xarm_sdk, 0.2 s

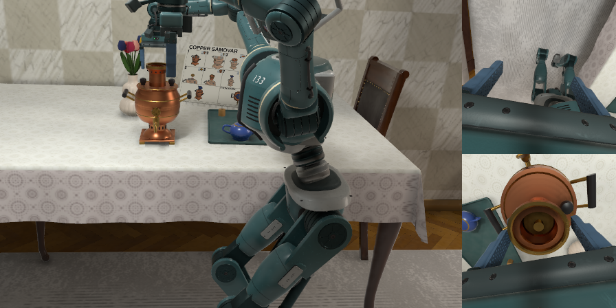R 416 -528 1072, 0 0 -100, 100 -8 0, 98. L 352 224 1230, 0 0 -100, 0 -100 0, 110. Base. Camera 334 1353 1466, -11 -92 -37, -99 9 5
right.set_servo_cartesian([415.7, -528.4, 1071.7, -179.9, 0.1, 85.3])
right.set_gripper_position(757)
left.set_servo_cartesian([351.7, 223.7, 1230.1, 180.0, 0.0, 0.1])
left.set_gripper_position(850)
base.move(0.0, 0.0, 0.0)

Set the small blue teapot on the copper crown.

right.set_servo_cartesian([413.5, -528.4, 1087.7, -179.9, 0.2, 85.3])
base.move(0.1, 0.1, 0.0)
